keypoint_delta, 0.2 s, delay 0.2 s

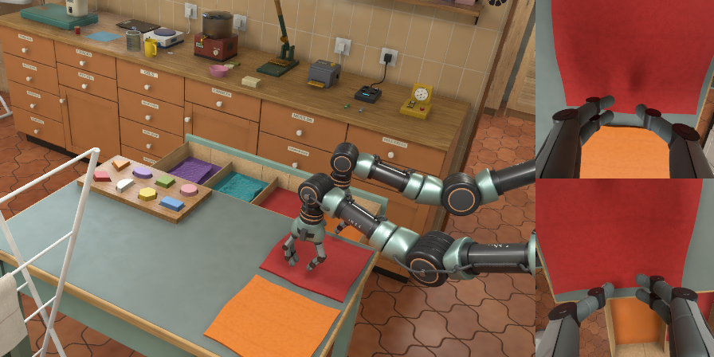R 268 931 1295, -2 100 2, -88 -3 46, 29, tips 0 -23 145, 12 22 147, -12 22 146. L 176 932 1122, -3 100 2, 89 3 -46, 28, tips 0 23 146, 12 -22 147, -12 -22 147. Base. Camera 1811, 5 52 85, 100 -9 0

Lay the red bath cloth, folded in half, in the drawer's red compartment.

R500501502504500498496500502t500500500i500500500m500500500 L500500503505501496497501500t500500500i500499500m500500500 B500500500
